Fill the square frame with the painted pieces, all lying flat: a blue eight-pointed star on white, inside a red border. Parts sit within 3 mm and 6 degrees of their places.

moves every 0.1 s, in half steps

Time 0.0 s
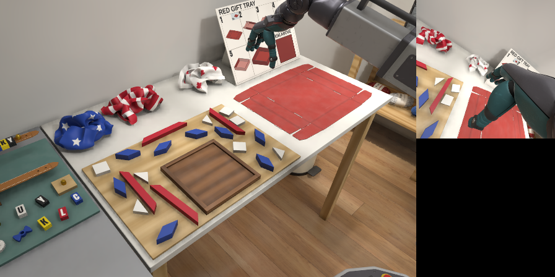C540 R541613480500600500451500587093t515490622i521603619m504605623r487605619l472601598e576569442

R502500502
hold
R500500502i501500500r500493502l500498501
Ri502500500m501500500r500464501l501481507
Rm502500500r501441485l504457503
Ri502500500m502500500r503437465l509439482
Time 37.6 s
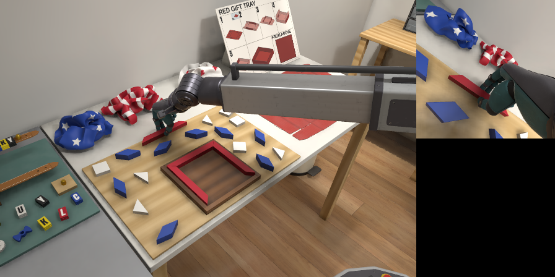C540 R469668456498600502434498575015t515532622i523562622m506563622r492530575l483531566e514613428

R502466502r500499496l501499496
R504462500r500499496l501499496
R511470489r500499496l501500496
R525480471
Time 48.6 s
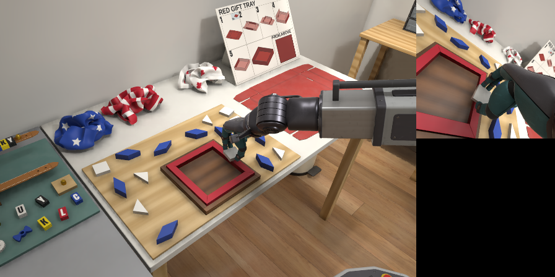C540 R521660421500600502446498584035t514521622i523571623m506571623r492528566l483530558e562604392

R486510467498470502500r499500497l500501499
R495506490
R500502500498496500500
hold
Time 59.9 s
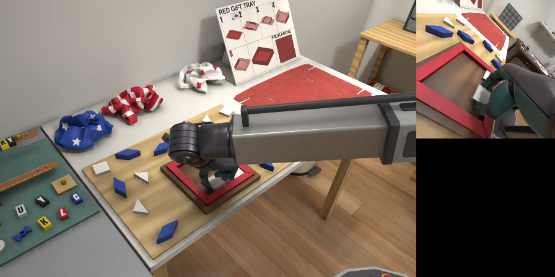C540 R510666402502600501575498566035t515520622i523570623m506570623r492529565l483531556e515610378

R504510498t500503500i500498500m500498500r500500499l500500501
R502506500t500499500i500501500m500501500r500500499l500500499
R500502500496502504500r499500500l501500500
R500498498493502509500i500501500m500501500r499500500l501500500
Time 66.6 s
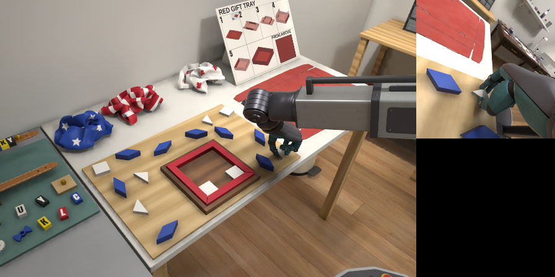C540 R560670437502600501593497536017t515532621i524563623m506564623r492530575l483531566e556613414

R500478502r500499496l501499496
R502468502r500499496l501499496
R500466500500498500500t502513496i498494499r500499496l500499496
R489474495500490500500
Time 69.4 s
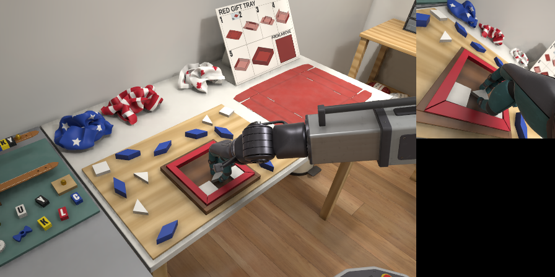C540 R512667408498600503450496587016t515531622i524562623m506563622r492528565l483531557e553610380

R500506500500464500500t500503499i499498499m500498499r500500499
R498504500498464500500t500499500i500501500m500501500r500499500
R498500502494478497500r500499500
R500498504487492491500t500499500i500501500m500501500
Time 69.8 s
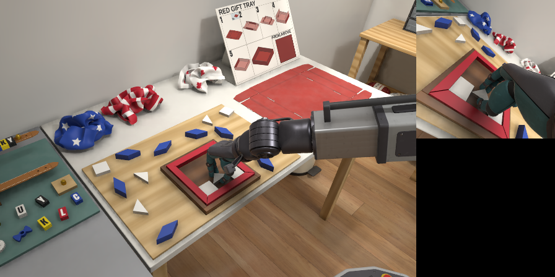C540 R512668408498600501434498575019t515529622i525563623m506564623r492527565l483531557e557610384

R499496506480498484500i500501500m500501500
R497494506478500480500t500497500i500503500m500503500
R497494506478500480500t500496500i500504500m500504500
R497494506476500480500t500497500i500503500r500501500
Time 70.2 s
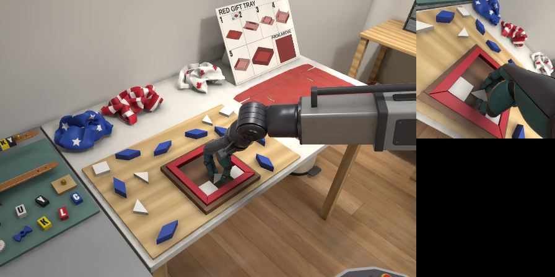C540 R512667408513598485435520573026t515526622i525567623m506568623r492527565l483531557e551606391

R497496508476500478500t500499500r499501505l500499505
R497494506478500480500i499501500l499500509
R504496500487500489500r499502509l499500507
R511498491i499501500l500501504
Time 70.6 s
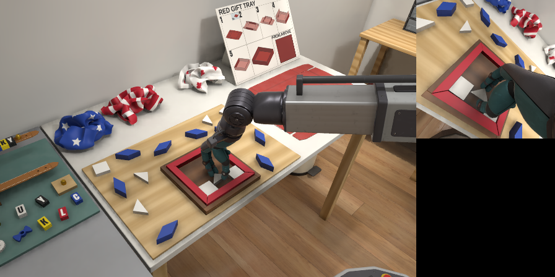C540 R512666407523593473438536570028t515526622i524568623m507569623r491529573l482530564e544603398

R516500484498500498500r500502505l500502505
R516500482r500502503l500502506
R514500484500500500500
R513500489r500501501l500501502
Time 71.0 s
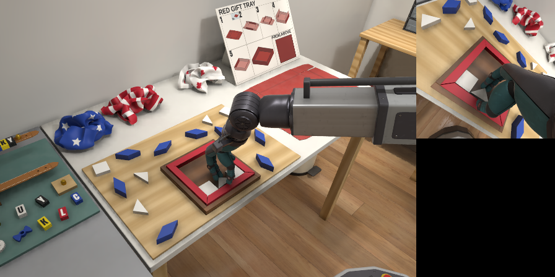C540 R515666403523593473438536570028t515526622i523569623m507569623r491531578l482532569e547603395

R509500493l500500501
R506500497l500500501
hold
hold
R500500504
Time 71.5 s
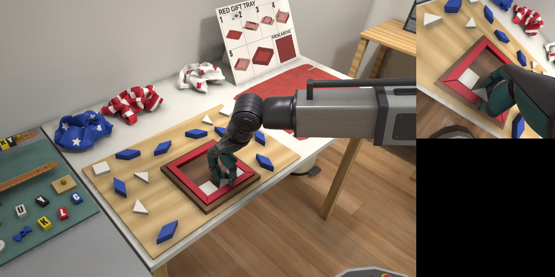C540 R516666403523593473438536570028t515526622i524569623m506569623r491532578l482532570e548603393

R499500506
hold
R498498504
hold
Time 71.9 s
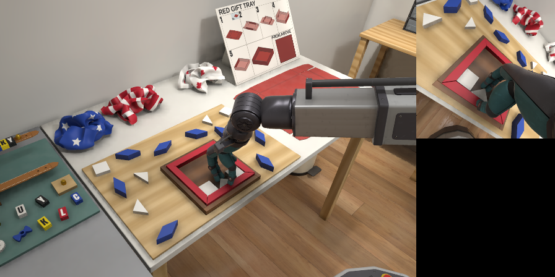C540 R516666403523593473438536570028t515526622i523569623m506569623r491532578l482532570e548603394

hold
R498494504
R497486506
R498480504
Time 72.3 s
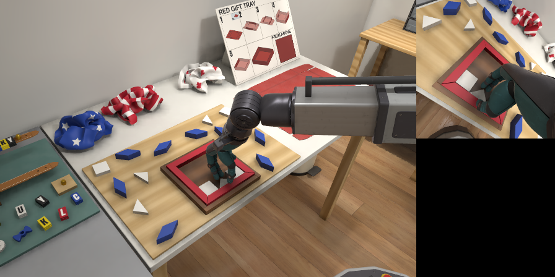C540 R515664404523593473438536570028t515526622i523569623m506569623r491532578l482532570e547602394

R501478506t500498500i500502500m500503500
R502484518500506502500t500494500i500506500m500506500
R504490538502516504500t500491500i500509500m500509500
R508490572507530505500t500490500i500509500m500509500
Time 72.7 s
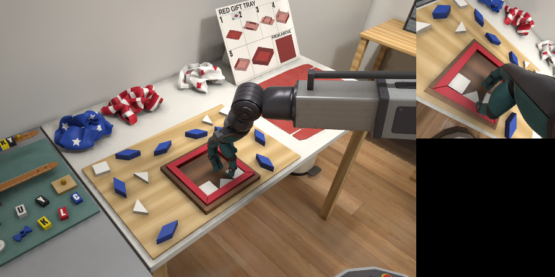C540 R515661407521594472441535573038t515521622i523574623m507574623r491532578l482532570e548599397

R511486601511542505500i500506500
R510484618513550507500
R511486624515554506500t500499500
R511492628517556504500
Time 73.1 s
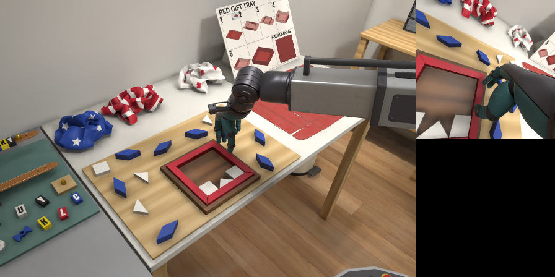C540 R517658430507597475469526591050t515515622i524580623m507580623r491532578l482532570e548598410

R512498629518556502500
R511504628518556500500
R511508628518556498500
R509514628518556498500
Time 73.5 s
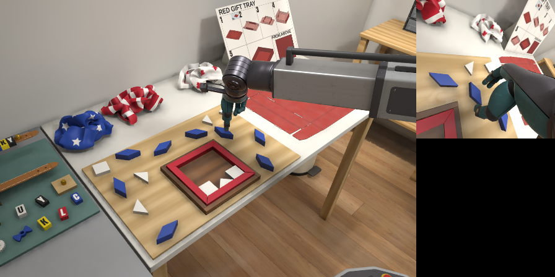C540 R519659460498599487513513598050t515515622i524580623m507580623r491532578l482532570e543600426

R507520628518556496500
R508526630517556494500
R509528624517552492500
R507522588512538495500
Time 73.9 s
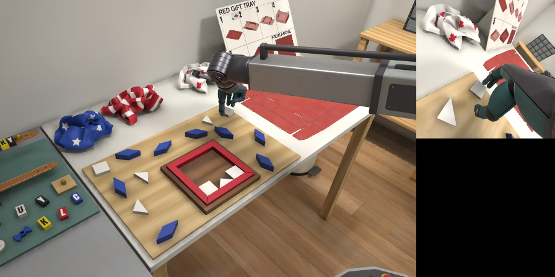C540 R520665486499600499549501587050t515515622i524580623m507580623r491532578l482532570e532608446

R503510546506520497500
R502502516
hold
R500500502502500500500
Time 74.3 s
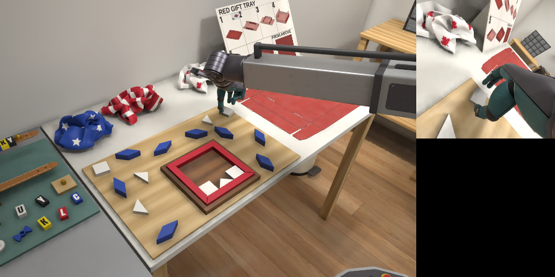C540 R521665490500600500554500584050t515515622i524580623m507580623r491532578l482532570e529610451

R500500502
hold
hold
R504504500500500498500
R506508499
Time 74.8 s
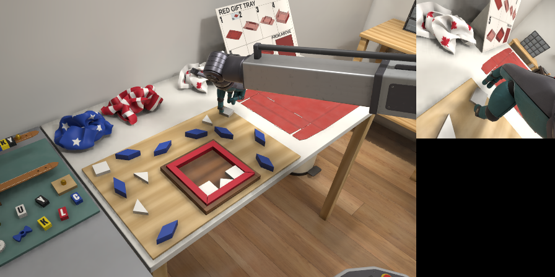C540 R521666490501600501554499584050t515515622i524580623m507580623r491532578l482532570e529610451

R504516500
R502520500
R500518502
R500510502
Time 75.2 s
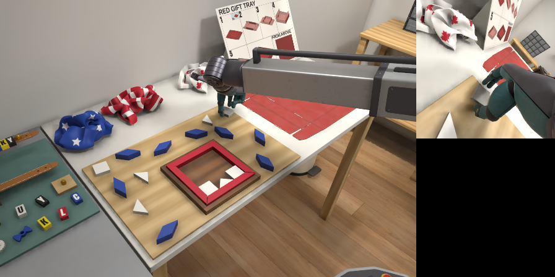C540 R521669489501600501554499584050t515515622i524580623m507580623r491532578l482532570e529613451

R502504502
hold
Rt500504500i500496500m500497500
Rt500505500i500494500m500495500
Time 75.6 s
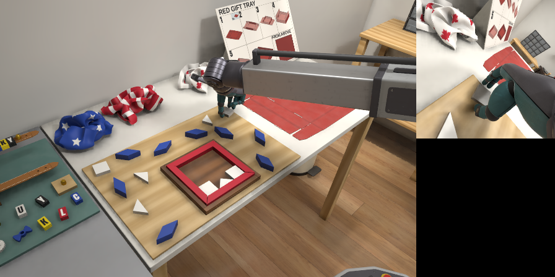C540 R521670490501600501554499584047t515516622i524578623m507579623r491532578l482532570e529614451

hold
Ri500495500m500495500
Ri500496500m500495500
Ri500496500
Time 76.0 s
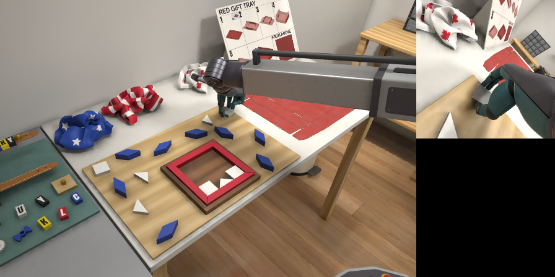C540 R521670490501600501554499584038t515519622i524572623m506573623r491532578l482532570e529614451

Rt500503500m500495500
Rt500499500i500501500m500495500
Rt500502500i500501500m499500500
Rt501507499i500498500m500499499r500499499l501500500
Rt501513497i500495499m500497498r500499496l501499497
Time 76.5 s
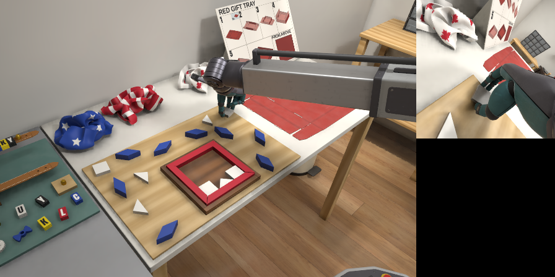C540 R521670490501600501554499584038t515519622i524572623m506572623r491531578l482532570e529614451

Rt501514497i499494499m500494498l502499496
Rt500512497r500499496
R500496502i499493499m500492498r500499496l502500496
R500490502r500499496l501499496
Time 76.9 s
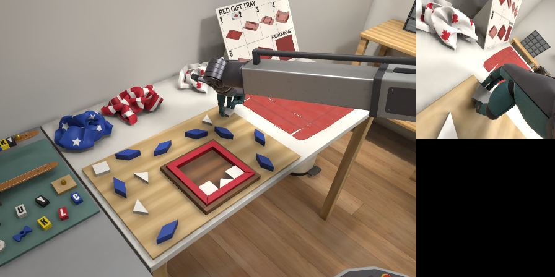C540 R521670490501600501554499584035t515521622i523572623m506571623r492530574l483531566e529614451

R500484500r500499496
R502480500t501512497m499493498r500499496l501499496
R499480494500502500500r500499496
R494484483
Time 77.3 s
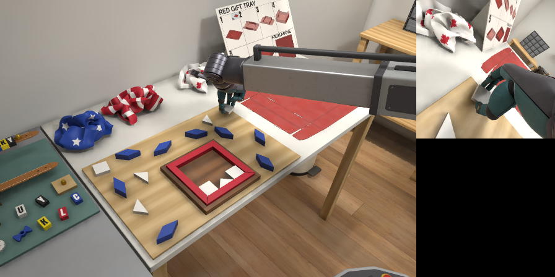C540 R521667489501600501554499584035t515521622i524571623m506571622r492529570l483530561e529610450

R486484459500504500500r500499496l500500498
R475480430500508500500
R468476411500512500500r500500496l500501499
R465474401500512500500
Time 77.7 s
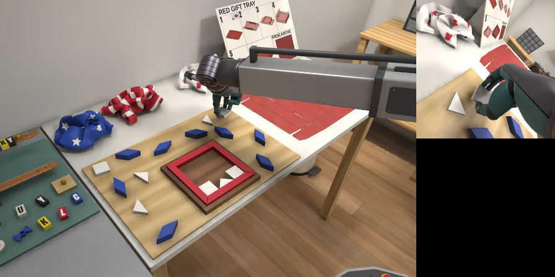C540 R516662476501600502559498581035t515521622i523571623m506571622r492528567l483530558e524607439

R463478397498512500500r500500497l501501499
R463484395498514500500
R463490395498514500500
R463494397498512500500
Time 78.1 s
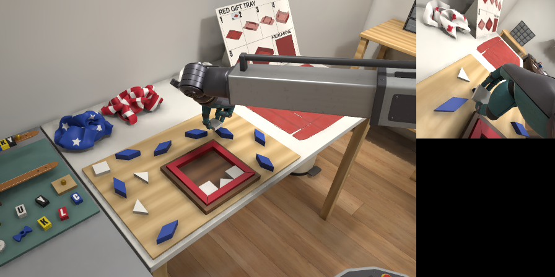C540 R508658453501600502566498575035t515521622i523571623m506571622r492528565l483531557e516604421

R461500398498512500500
R461506398498512500500
R463512395498514500500
R463514395498514500500
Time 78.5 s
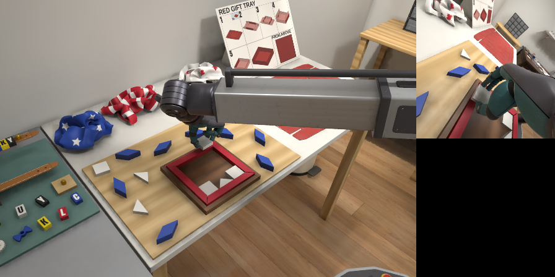C540 R500659431501600502573499569035t515521622i523571623m506571622r492528565l483531557e507605403

R469512413498510500500
R481508450498506500500
R492504481
R498502496
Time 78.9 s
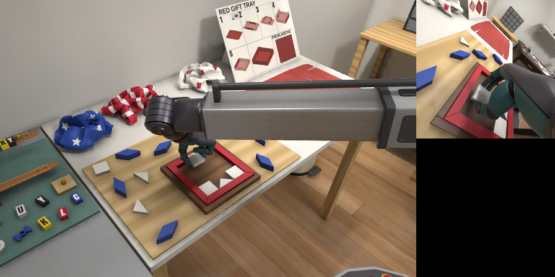C540 R496661418501600501576499565035t515521622i523571623m506571622r492528565l483531557e501606393

hold
hold
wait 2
R498508504
R496516504500498500500
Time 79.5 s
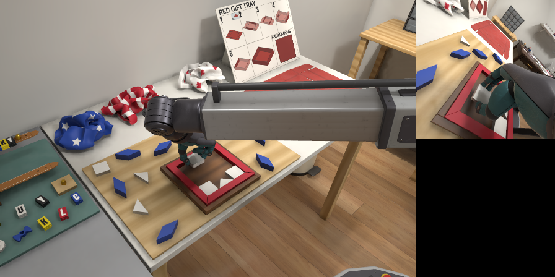C540 R496662418501600501576499565035t515521622i523571623m506571622r492528565l483531557e501607393

R496520504
R498520502
R498518504
R497514506t500509499i500495500m500495499
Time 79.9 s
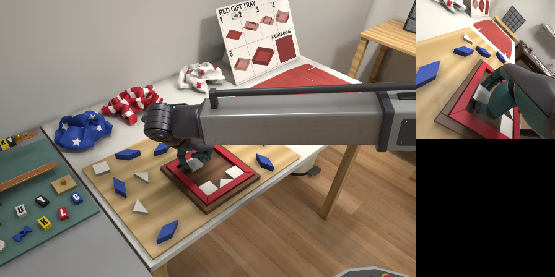C540 R495666419501600501576499565035t515521622i523571623m506571622r492528565l483531557e500611393

R497508506t500503500i500498500m500498500r500500499
R498506504498500500500t500499500i500501500m500501500r500500499
R500502502496500502500r499500500
R500498500493502507500i500501500m500501500r499500500
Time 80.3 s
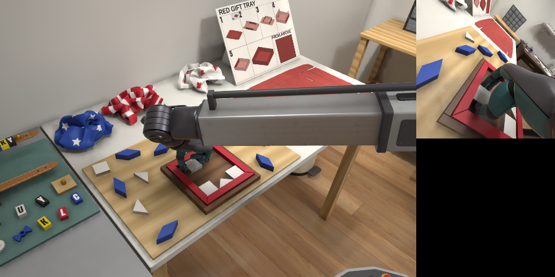C540 R494668419500600500576500565038t515519622i524572623m506572623r492528565l483531557e500612394

R502492502487502513500t500499500i500501500m500501500r500500499
R505490506482500520500t500497500i500503500m500503500r501500500
R507490507478500524500
R507492505480500524500t500498500i500503500m500504500r500500503l500500502
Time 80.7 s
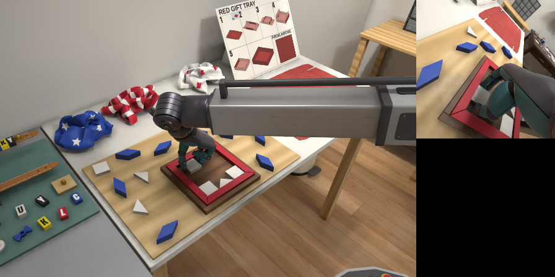C540 R494667419490599490575514564042t514517622i524574623m506574623r493528565l484531557e506607399

R498496500488500515500t501500500i500502500r499500504l499500505
R489498491i500502500m500502500r499502508l499501510
R482500486i500502500r499502507l499501507
R480500486t500501500m500501500r499501505l500500504
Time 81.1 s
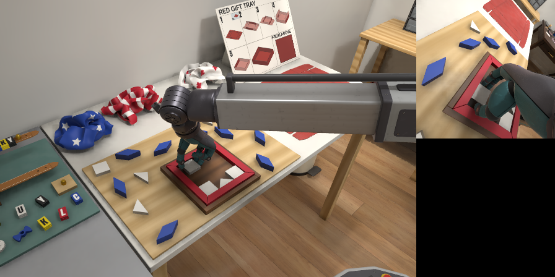C540 R492666417481597483573526563045t515517622i524577623m506577623r492530573l482531565e508605400

R483498490r499501503l500501502
R489498491r500501503l500501502
R493500495l500501502
R494500497r500501502l500501502
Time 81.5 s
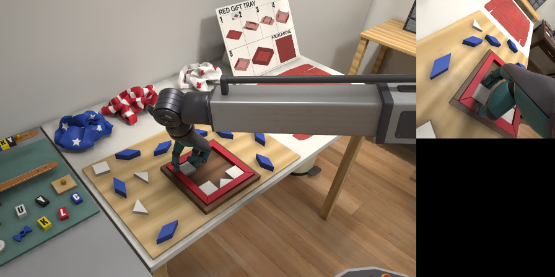C540 R489666415481597483574526563045t515517622i524578623m506578623r491531576l482532567e505605398

Rl500500504
hold
R502498504
R505500506
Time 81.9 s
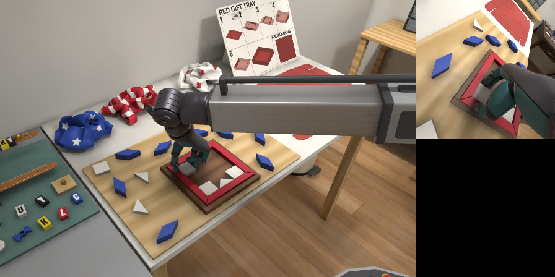C540 R489666415481597483574526563046t515517622i524578623m506578623r491531578l482532570e505605398

R505500506
hold
hold
hold
R502478504
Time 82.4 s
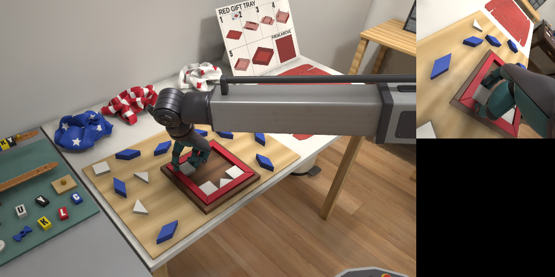C540 R489666415481597483574526563046t515517622i524578623m506578623r491531578l482532570e505605398

R505462506
R505470506
hold
R500498502
